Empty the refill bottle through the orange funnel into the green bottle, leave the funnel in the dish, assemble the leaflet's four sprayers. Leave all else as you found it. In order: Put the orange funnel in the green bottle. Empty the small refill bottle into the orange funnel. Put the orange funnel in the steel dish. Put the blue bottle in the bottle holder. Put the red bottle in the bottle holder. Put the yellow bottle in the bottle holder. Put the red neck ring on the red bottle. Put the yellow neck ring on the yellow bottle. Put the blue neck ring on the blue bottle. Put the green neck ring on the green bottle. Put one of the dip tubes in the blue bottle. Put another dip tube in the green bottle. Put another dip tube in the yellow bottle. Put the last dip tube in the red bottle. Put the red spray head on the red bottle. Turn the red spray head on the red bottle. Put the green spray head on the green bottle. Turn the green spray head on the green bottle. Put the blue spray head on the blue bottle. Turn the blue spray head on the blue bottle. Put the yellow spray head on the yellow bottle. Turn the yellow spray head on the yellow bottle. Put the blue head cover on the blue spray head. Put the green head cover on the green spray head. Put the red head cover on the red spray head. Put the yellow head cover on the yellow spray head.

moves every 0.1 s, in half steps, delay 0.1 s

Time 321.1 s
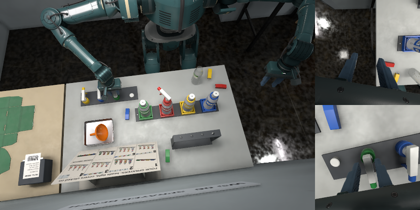C570 R429740359501600500401501487029e380654408 L617695350498599486401500513040e645642428

R498510502
R498510502
R500510502
R500508500
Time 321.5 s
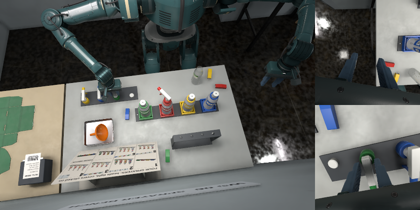C570 R429742359501600500401500487029e380654407 L617695350498599486401500513040e645642428

R500504500
R500502500
hold
hold
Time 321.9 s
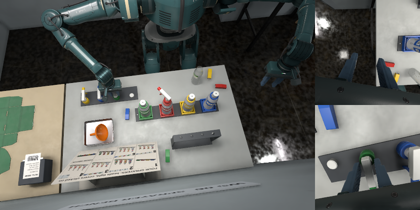C570 R429743359501600500401500487029e381655407 L617695350498599486401500513040e645642428

hold
R500500500500500500491
hold
hold
